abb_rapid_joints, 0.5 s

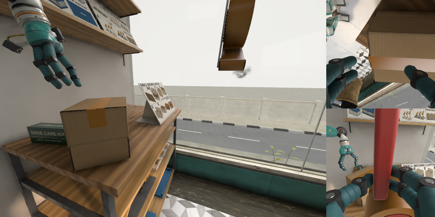R joints 23 91 20 114 125 -39 67, 462 -263 511, 67 73 -16, 74 -66 11, 15, tips 0 -17 145, 12 16 147, -12 15 147. L joints 114 53 -102 60 -43 79 27, 587 177 279, -2 -34 -94, 100 7 -4, 71, tips 0 45 146, 12 -44 147, -12 -43 147. Torso joints 478. Base. Head -12 14. Camera 200 -19 282, 95 -20 -24, -21 -98 0
T_ROB_R: MoveAbsJ [23.0,91.5,20.0,114.5,124.9,-39.4,67.4], vmax, fine, tool0;
T_ROB_R: g_MoveTo 15.2;
T_ROB_R: Set_thumb [0.0,-16.8,144.6];
T_ROB_R: Set_index [11.5,16.4,146.6];
T_ROB_R: Set_middle [-11.5,14.6,146.5];
T_ROB_L: MoveAbsJ [114.1,53.3,-102.4,59.7,-43.5,78.6,27.2], vmax, fine, tool0;
T_ROB_L: g_MoveTo 71.2;
T_ROB_L: Set_thumb [0.0,45.0,145.8];
T_ROB_L: Set_index [11.5,-43.7,146.6];
T_ROB_L: Set_middle [-11.5,-42.9,146.7];
Set_torso [478.0];
Set_base [0.0,0.0,0.0];
Set_head [-12.0,14.1];

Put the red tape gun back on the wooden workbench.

T_ROB_R: MoveAbsJ [23.0,91.4,20.0,114.4,124.8,-39.5,67.3], vmax, fine, tool0;
T_ROB_R: g_MoveTo 0.7;
T_ROB_R: Set_thumb [0.0,8.9,131.9];
T_ROB_R: Set_index [11.5,-9.6,133.6];
T_ROB_R: Set_middle [-11.5,-3.6,139.0];
T_ROB_L: MoveAbsJ [114.0,53.3,-102.5,59.9,-43.5,78.5,27.3], vmax, fine, tool0;
T_ROB_L: g_MoveTo 71.3;
T_ROB_L: Set_thumb [0.0,44.8,145.8];
T_ROB_L: Set_index [11.5,-43.8,146.5];
Set_base [4.3,-13.3,1.6];
